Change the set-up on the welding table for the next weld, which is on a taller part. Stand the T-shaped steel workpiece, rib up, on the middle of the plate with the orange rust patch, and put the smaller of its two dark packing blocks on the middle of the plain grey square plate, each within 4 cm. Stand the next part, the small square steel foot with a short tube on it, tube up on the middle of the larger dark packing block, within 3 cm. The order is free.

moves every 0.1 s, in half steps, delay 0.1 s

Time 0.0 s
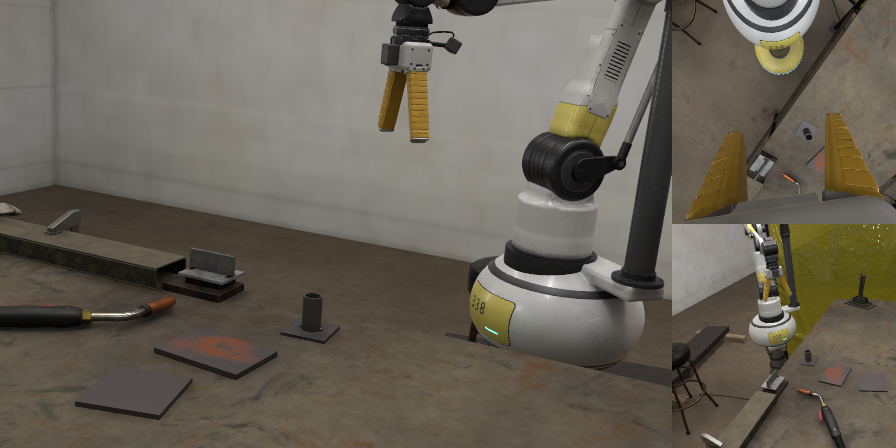C514 R533544606500600500536500407111e639466636

hold
R484506503500502500500
R460518506500508500500
R432530511500514500500
R412538513500518500491
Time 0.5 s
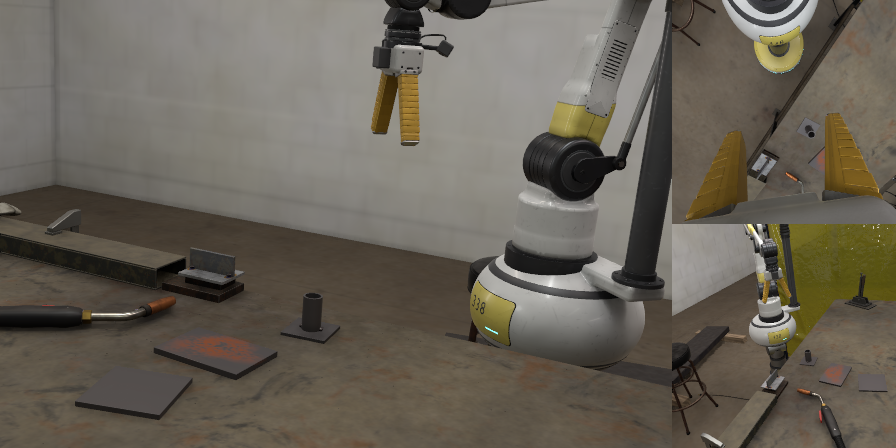C514 R528547606500600500532500405111e635465635

R400540516500520500500
R396542515501522502490
R396542515501524502500
R396542515501526502491
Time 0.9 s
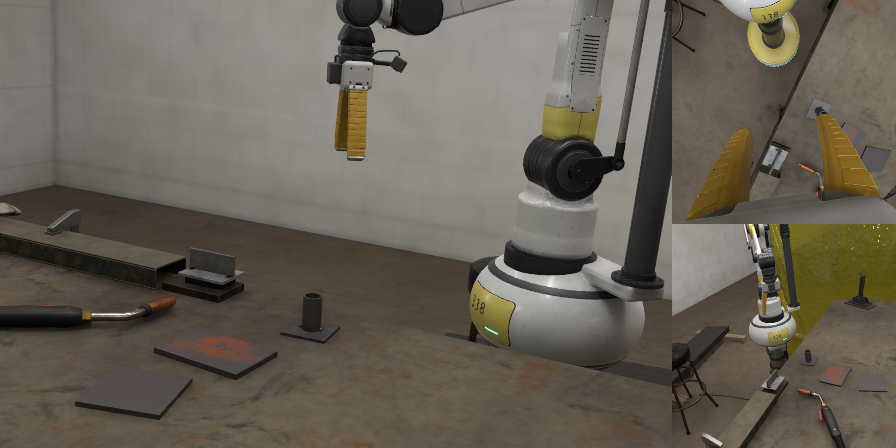C514 R507555609501600500518500402092e615462629

R397542517501528502500
R400542516501528502490
R402544516501526502500
R400544516501526502490
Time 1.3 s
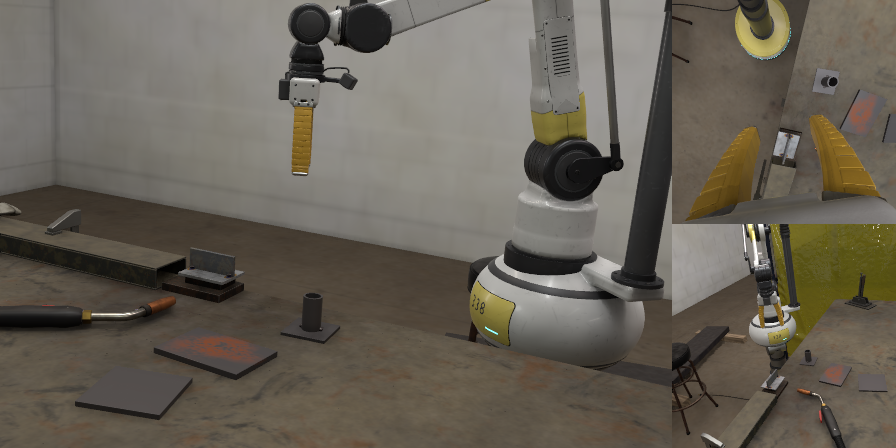C514 R486564613501600500498500400075e592464626

R398548517501526502500
R400552514501526502490
R404558513501526504500
R408562514501526504500
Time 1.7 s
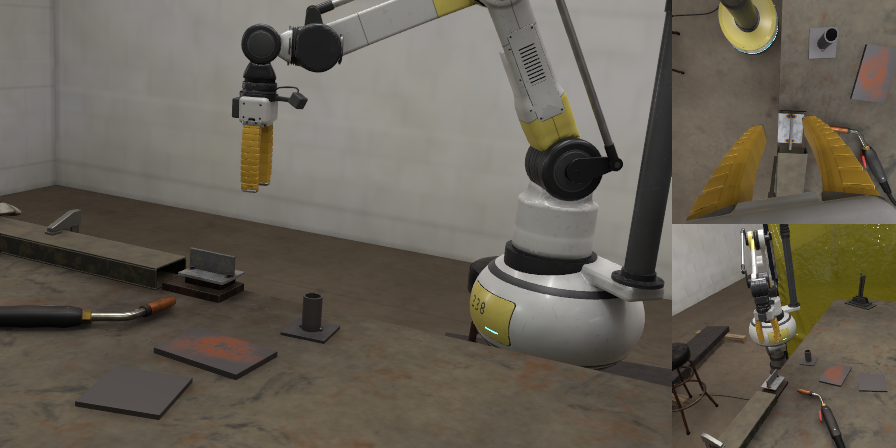C514 R465575616501600500479500402056e570472625

R422572512501524502500
R440586508501522502500
R464584505501516502500
R487568504501512502500
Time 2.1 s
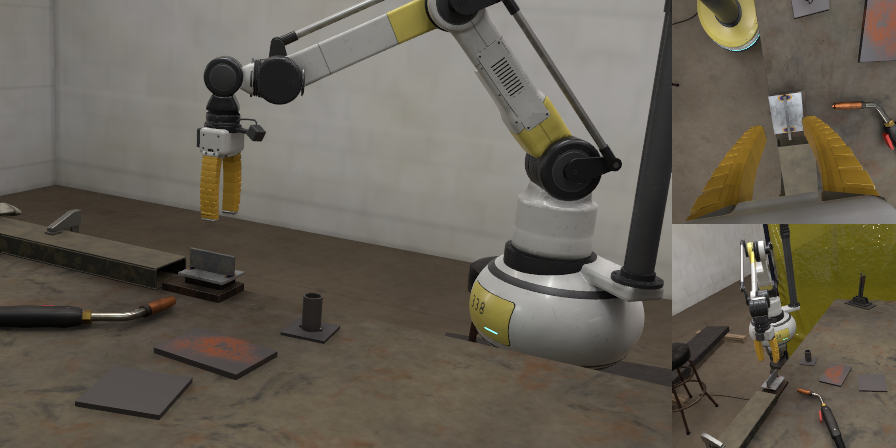C514 R450591618501600500463500407056e553484625

R499546503
R500520500
hold
hold
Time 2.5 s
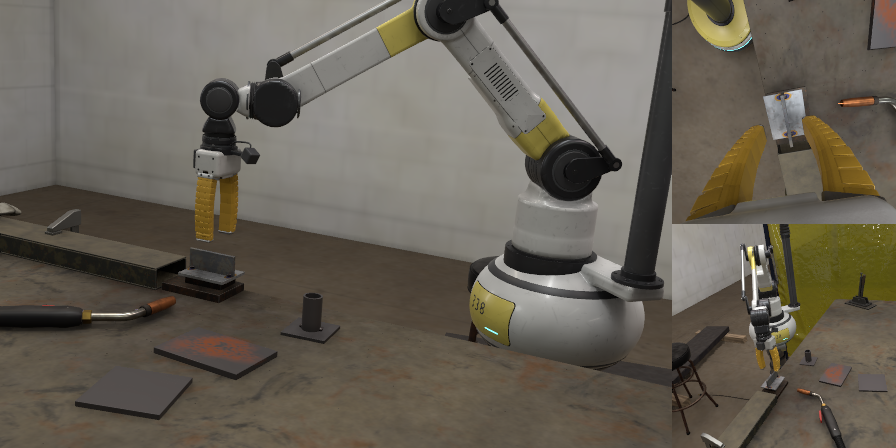C514 R450599619500600500460500408056e548489625

R500502500500500500483
R497520497
R496542493500500500475
R495560491
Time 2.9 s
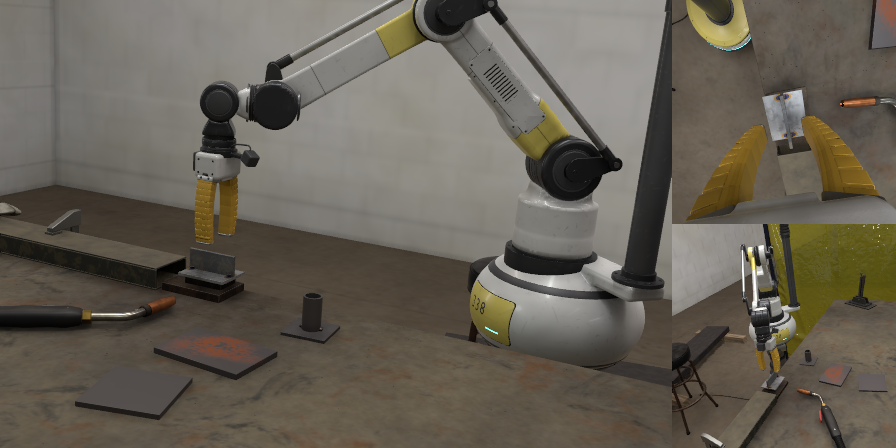C514 R449602618500600500460500408046e547489625

R496564495
R499550498
R500536500
R500518500
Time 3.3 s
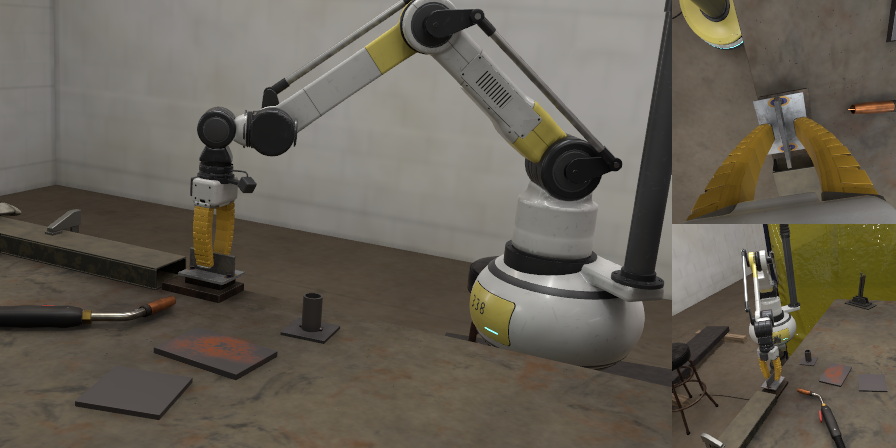C514 R449613617500600500460500408032e542495624

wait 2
R500498500500500500468
hold
R500500500
hold
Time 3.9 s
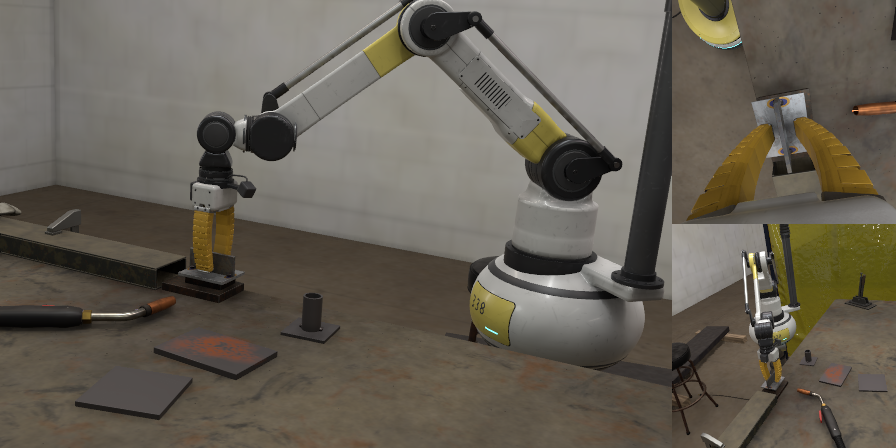C514 R449615617500600500460500408032e541496624

hold
hold
R500490500
R500470500
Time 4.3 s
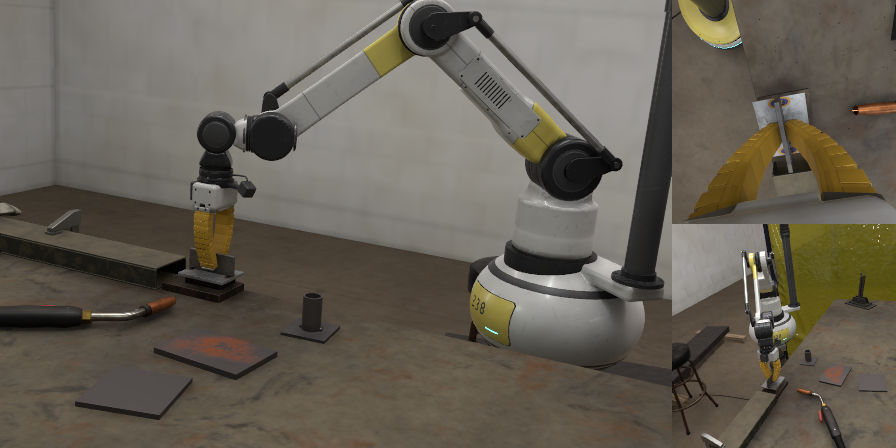C514 R449614617500600500460500408004e541496624

R500448500
R502434499
R500440500
R500466500
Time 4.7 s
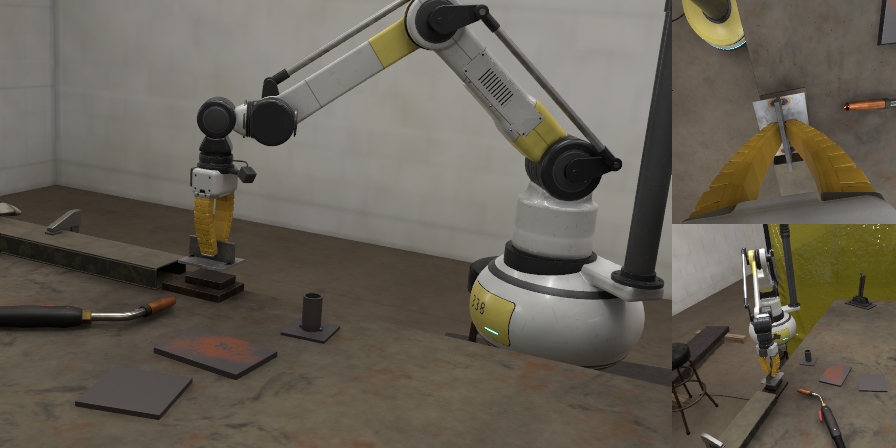C514 R449606617500600500460500408004e545492624

hold
hold
R506494473
R511492442500502500500
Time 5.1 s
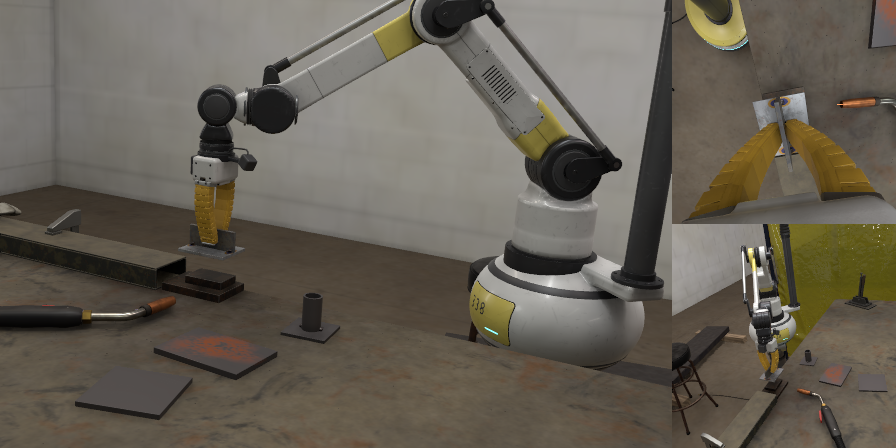C514 R449602617500600500460500408004e546490624

R518492411
R521494397500504500500
R522496388498506501500
R522496388498506501500
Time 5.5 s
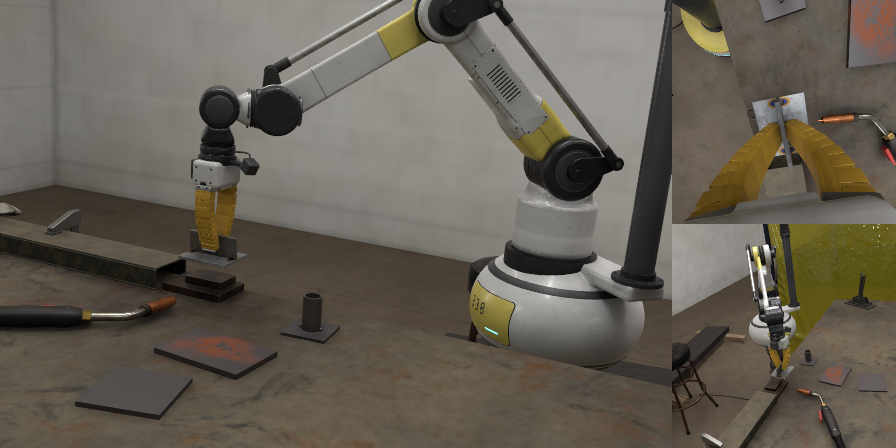C514 R452601601500600501458501409004e548489617

R524496388498506501500
R523496386500504500500
R524496388500504500500
R523498386498506501500
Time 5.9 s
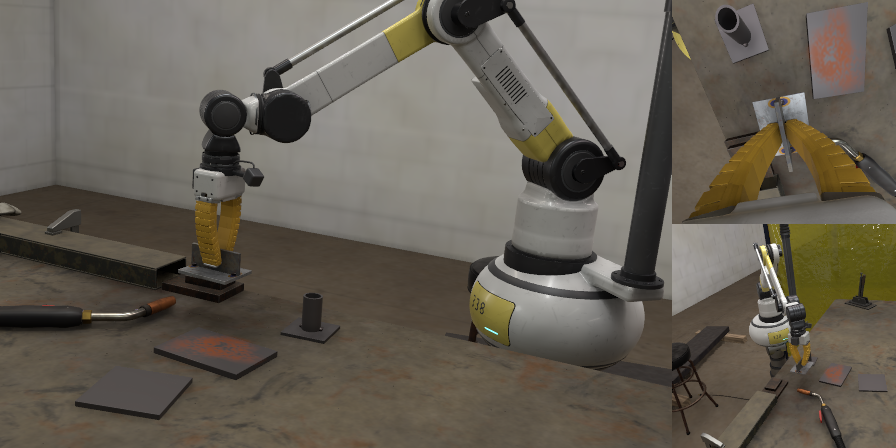C514 R456601578500600501454501411004e550490608

R524504388498506501500
R523514392498506501500
R520534404
R516554417497504499500
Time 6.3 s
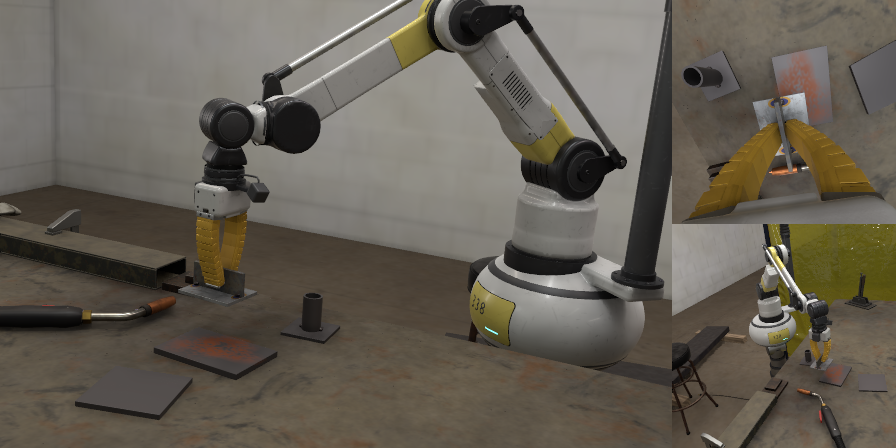C514 R461603555500600501451501413004e550493598

R509564447
R504564474
R502548493
R503534501500500500522
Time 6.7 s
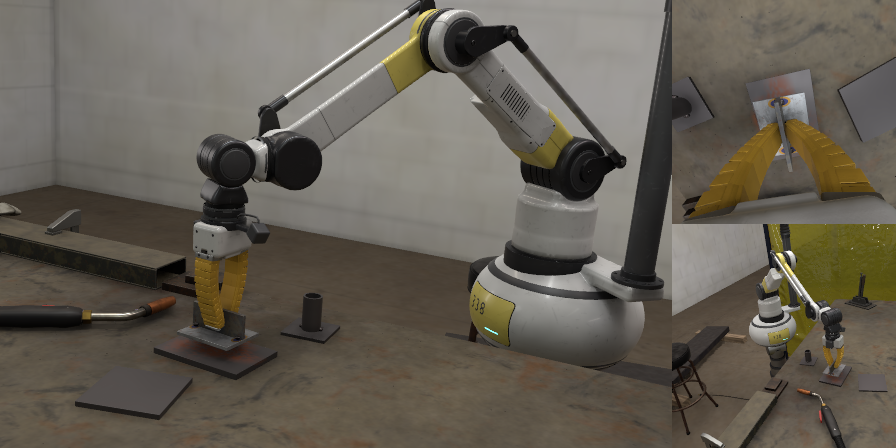C514 R463616543500600500449500414004e547502591

R501516502
hold
hold
hold
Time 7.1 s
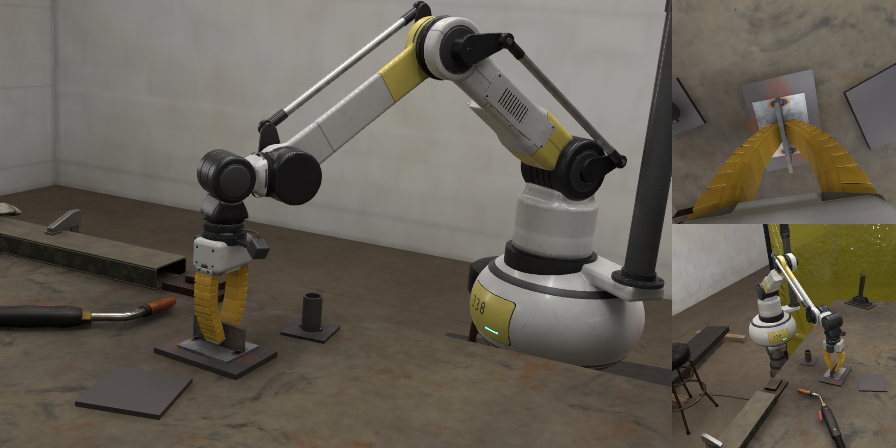C514 R464620543500600500449500414008e545504590

hold
hold
hold
R500472500
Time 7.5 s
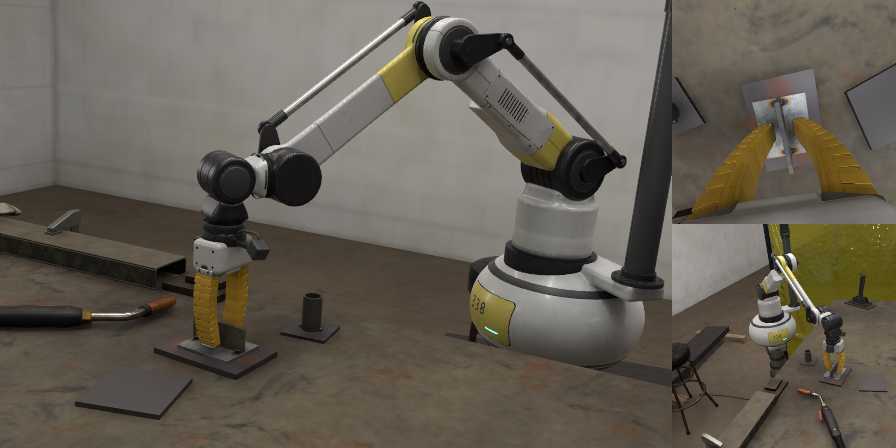C514 R464621543500600500449500414029e545504590

R501442504501500502507
R498418520
R492412542501498504519
R482428570504496505500
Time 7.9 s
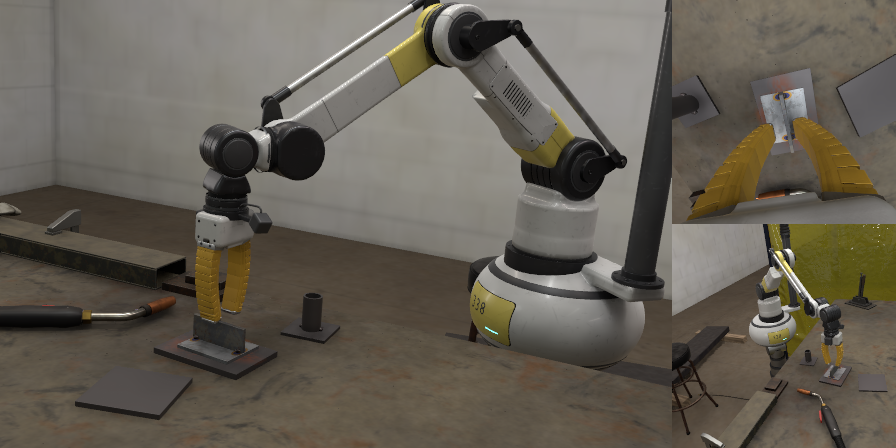C514 R463608545499600500449500414029e549499592

R478452593504496507523
R474474606504496507500
R474486613504494507511
R473494615505494509500
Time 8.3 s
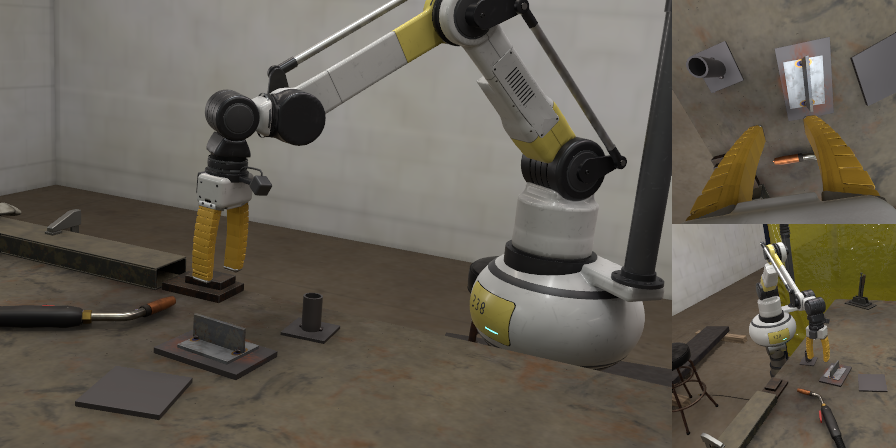C514 R459599564495600502452500412065e553490601

R473496615505496509512
R474500611505496509500
R474502613507494508504
R474504613507494508500
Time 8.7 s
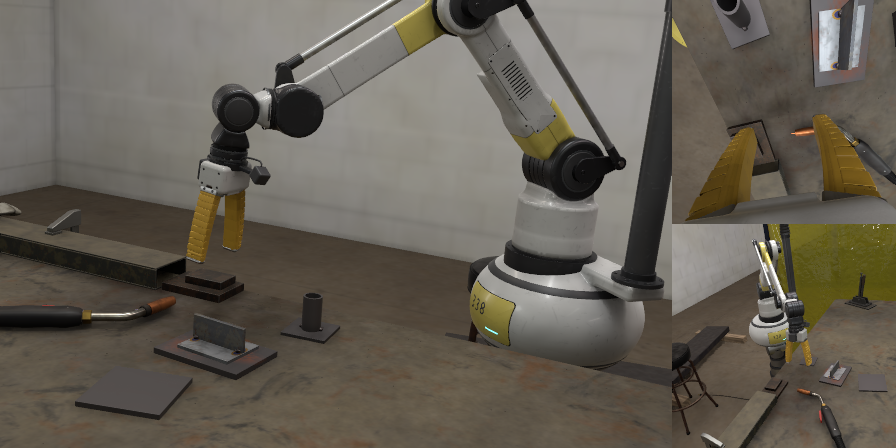C514 R453599588488599505455499410087e553486610

R476508612507496508500
R475520608504496507500
R476532599504496507500
R482542570504498505500
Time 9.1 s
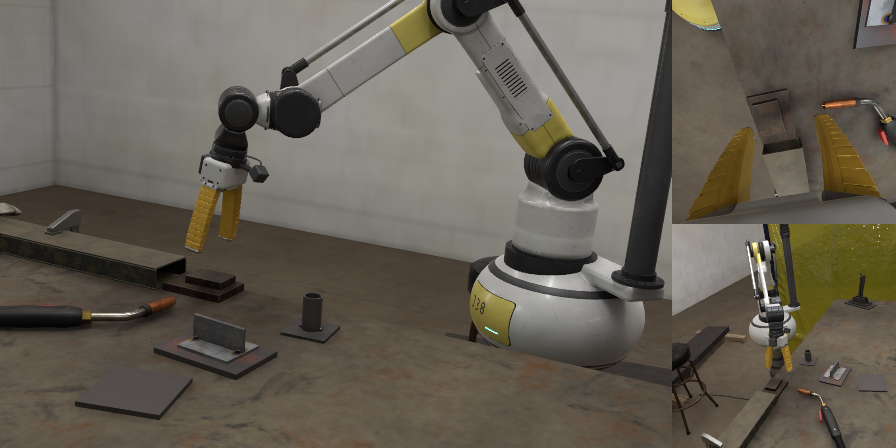C514 R448601611483598507459499409087e552485619

R492544542
R497530516503500501500
hold
hold
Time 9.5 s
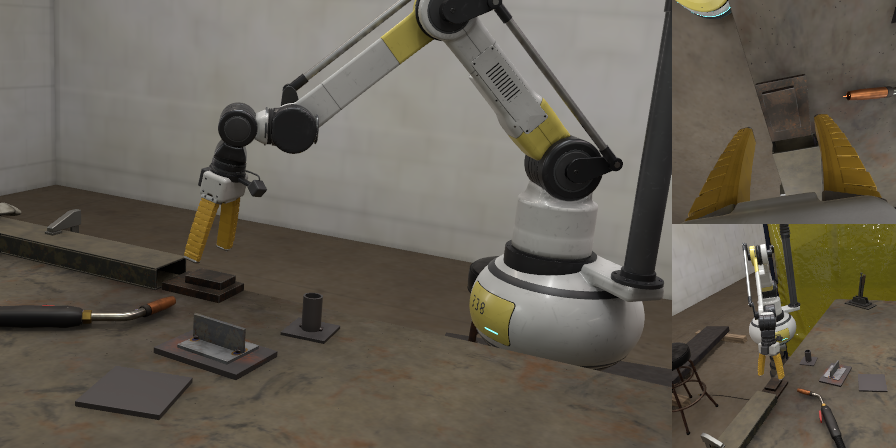C514 R446609619481598508460500409087e548488622

hold
R500500500
hold
R500510500500500500496
R498526501500498500500
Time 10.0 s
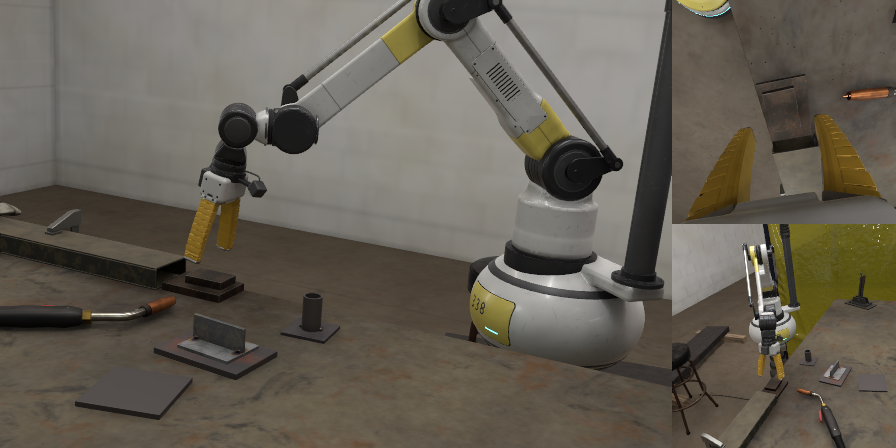C514 R446609619481598509460500409087e548488622

R496540501500498500494
R496546501500498500504
R498542501500498500500
R500534500
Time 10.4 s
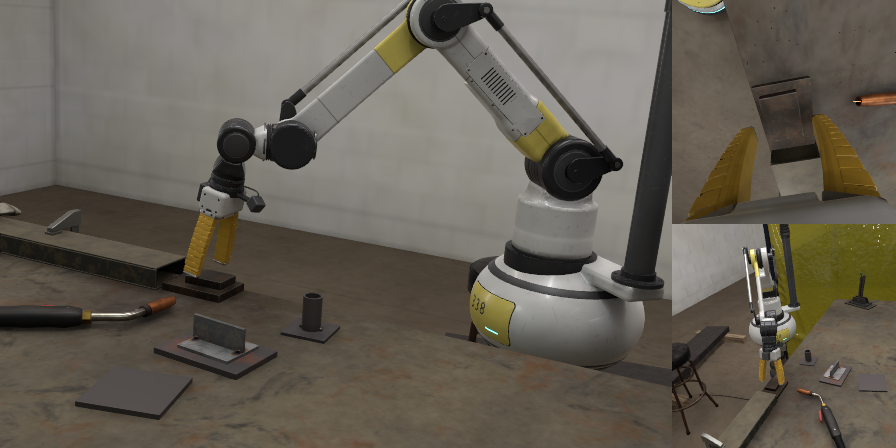C514 R446617619481598508461500408082e545492622

R500520500
R500508500
hold
hold
R500500500500500500490
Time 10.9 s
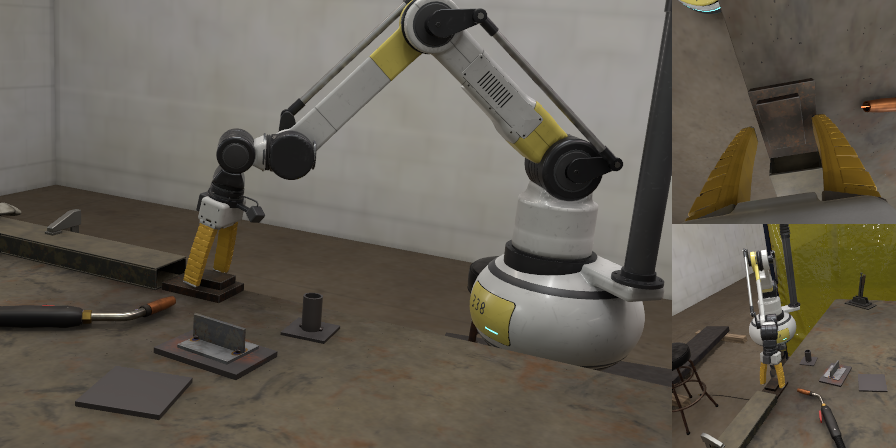C514 R446621619481598508461500408082e542495622

hold
hold
R500500500500500500460
R500500500500500500460
R500500500500500500460
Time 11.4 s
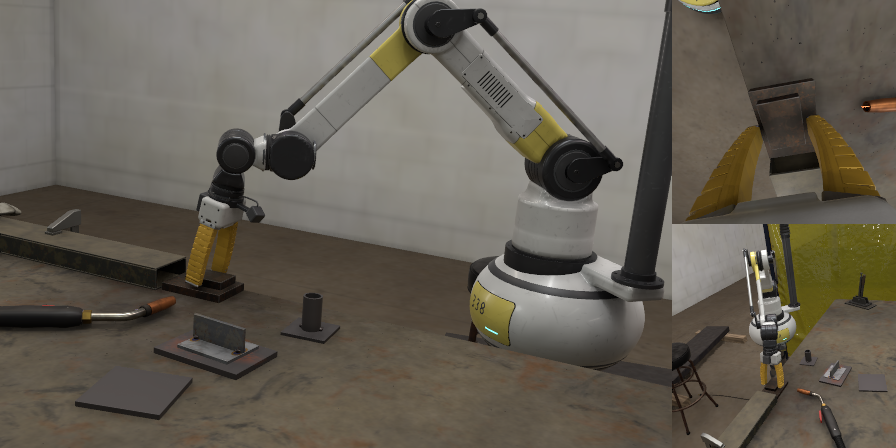C514 R446621619481598508461500408058e542495622

R500502500500500500490
R500502500500500500490
R500490500500500500490
R500470500
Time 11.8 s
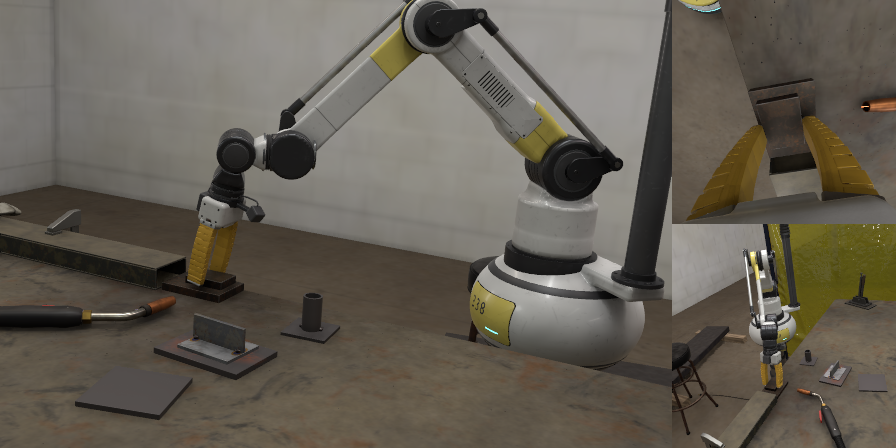C514 R446620619481598508461500408054e543495622

R500448500
R502432499
R500442500
R500468500
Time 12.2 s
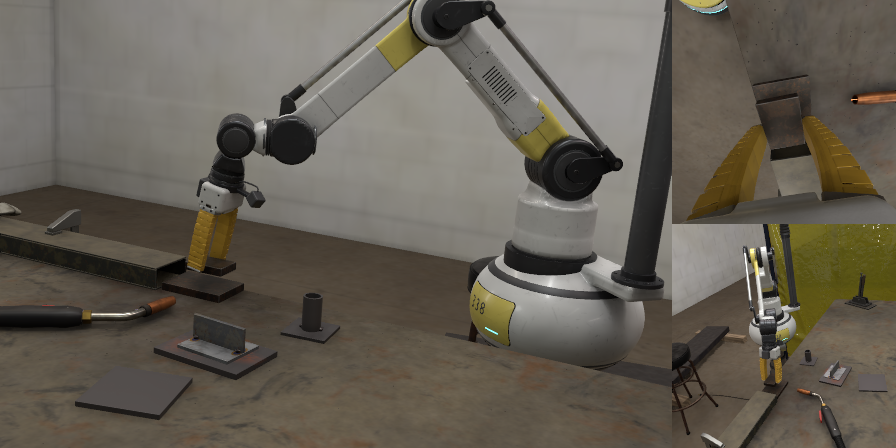C514 R446612619481598508461500408054e547490622

hold
hold
hold
R501486475500498500500
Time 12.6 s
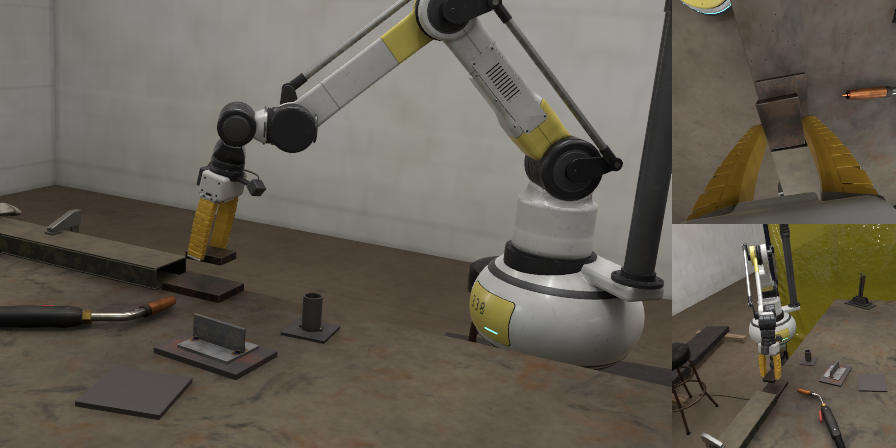C514 R445608619481598508461500408054e548488622

R500476446500494500500
R496478413500488500500
R493486397500486500500
R492492385500482500500
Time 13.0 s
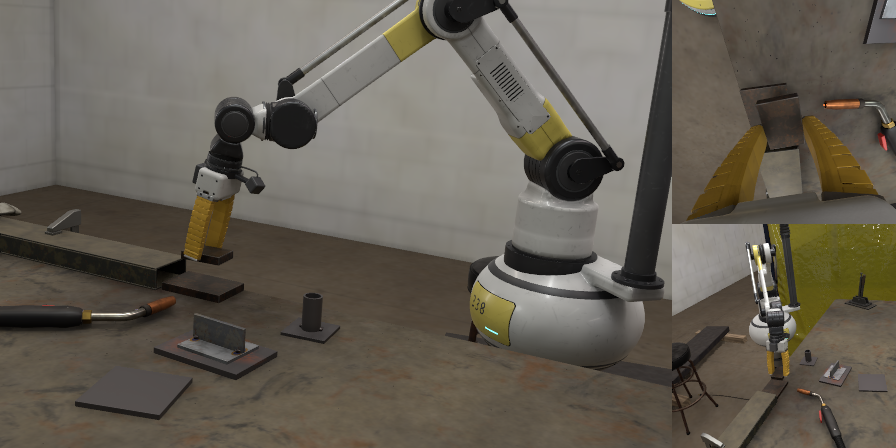C514 R445605606480598507467500406054e549488619

R495496382500480500500
R495496382498478501500
R495496382498478501500
R493496383498478501500
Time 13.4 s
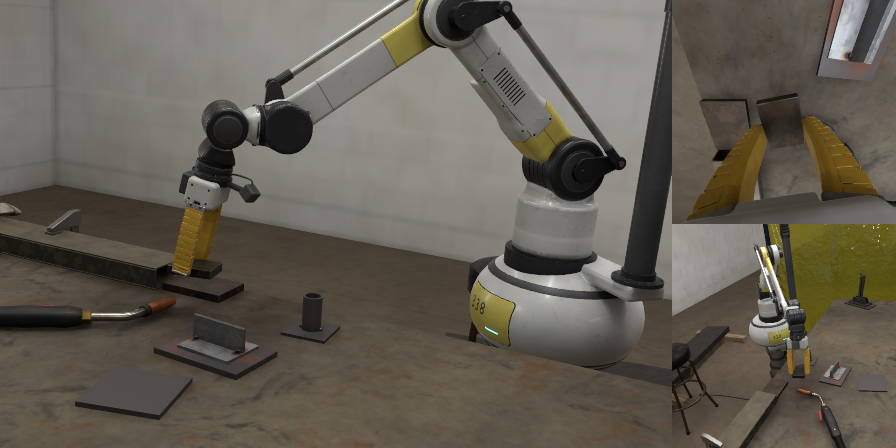C514 R443605582480598505480501402054e548491609

R496496384500478500500
R496496386500476500500
R496496384498476501500
R496498384498476501500
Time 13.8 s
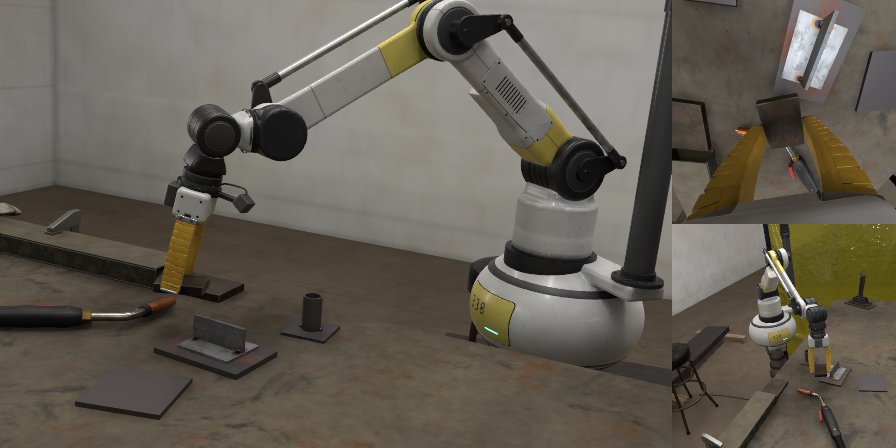C514 R442604558479598502496501400054e547497599

R495498389498478501500
R493498383498478501500
R492498381498478501500
R493504383498478501500
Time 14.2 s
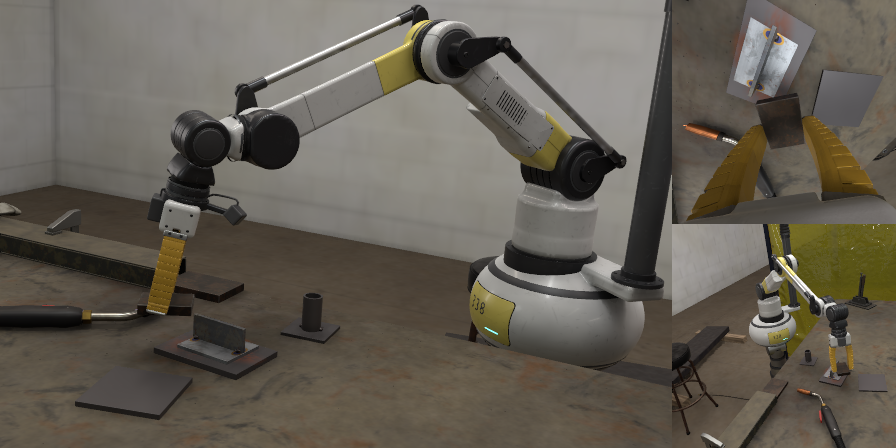C514 R441605533480598498512501401054e545506589

R494510387498480501500
R494528393498482501500
R494546406499484503500
R496560439499490503500
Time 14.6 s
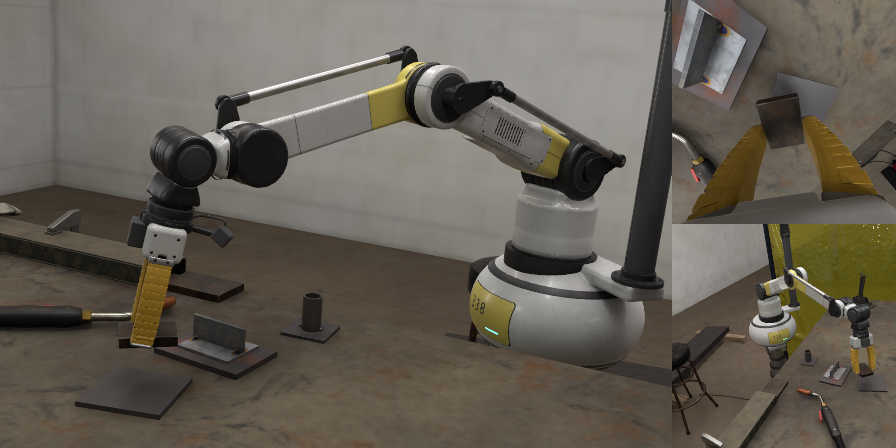C514 R440609510481598495526501403054e542523578

R497566470498494501500
R500552494
R501538502500500500526
R501516502
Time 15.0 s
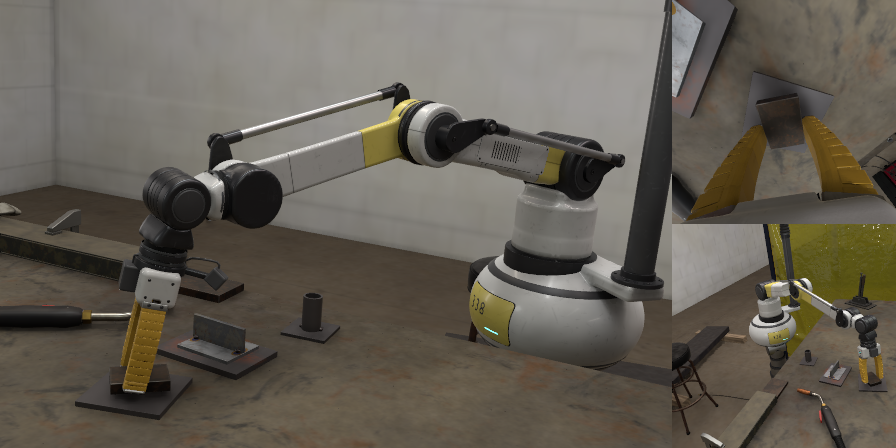C514 R439622504480598494530500405054e540538574

hold
hold
hold
hold
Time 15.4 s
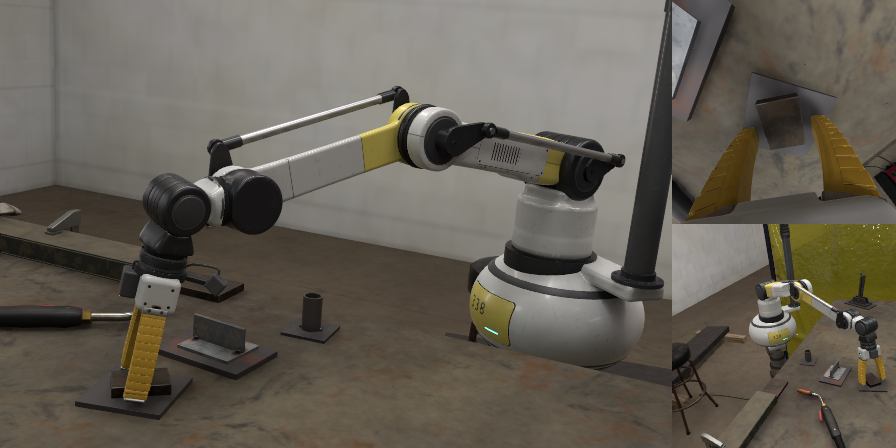C514 R439623504480598494529501404078e540539573

hold
hold
R501472502
R503442503500500500503
R510414512499500498500
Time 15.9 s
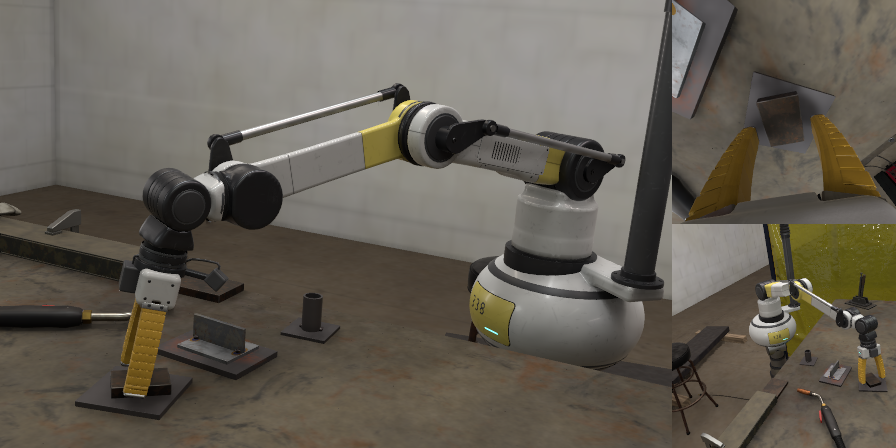C514 R439619504480598494529501404078e540538574

R521404521501500496496
R541418544503500495500
R561442567503500495494
R572466584502500493500
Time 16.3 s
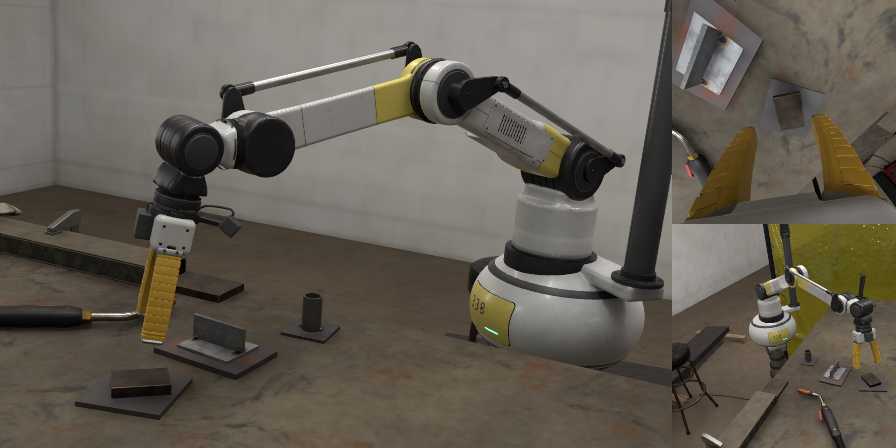C514 R445602511482598495530501404082e543521577

R576480590501500491490
R576492590503500491500
R576498590505500490497
R576498590505500490500
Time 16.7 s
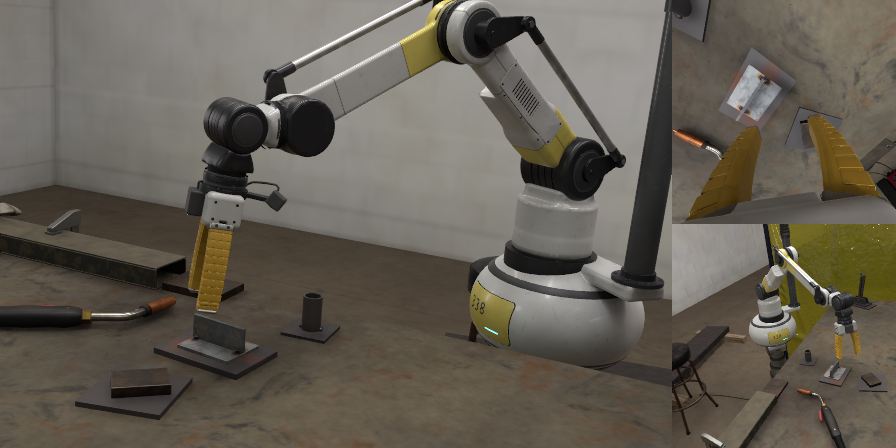C514 R461598529486599496530500405069e553497588

R574500590503500489500
R576500591503500489500
R574502590505500490500
R573504588505500490500
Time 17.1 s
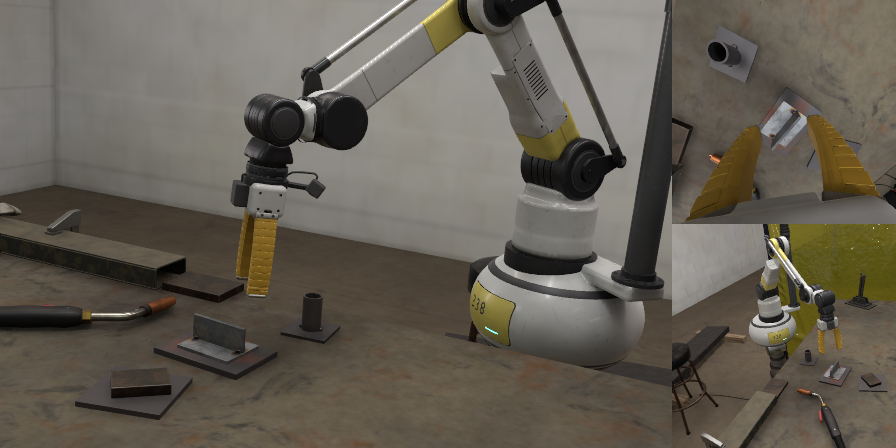C514 R476598547492600497530500405069e562484597

R573504588503502491503
R576506590503502491500
R573510586504500492500
R559516570504500492500
